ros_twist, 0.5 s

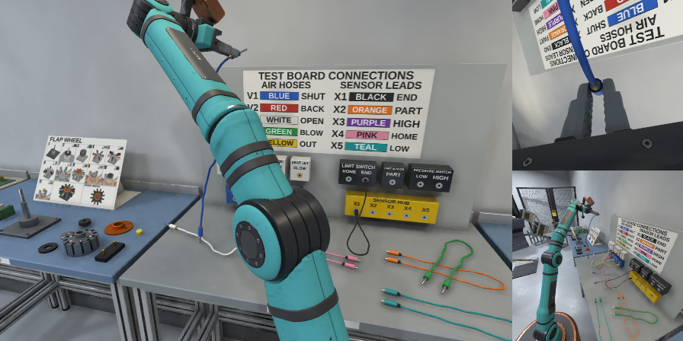R 695 354 595, 69 -65 -31, 68 73 -1, 13. Base. Camera -167 163 563, 93 14 -33, 14 -99 -1

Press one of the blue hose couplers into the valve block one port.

twist: {linear: {x: 0.111, y: 0.041, z: -0.111}, angular: {x: 0.05, y: 0.03, z: -0.04}}
gripper: {position: 0.000}
cmd_vel: {linear: {x: 0.000, y: 0.000}, angular: {z: 0.000}}
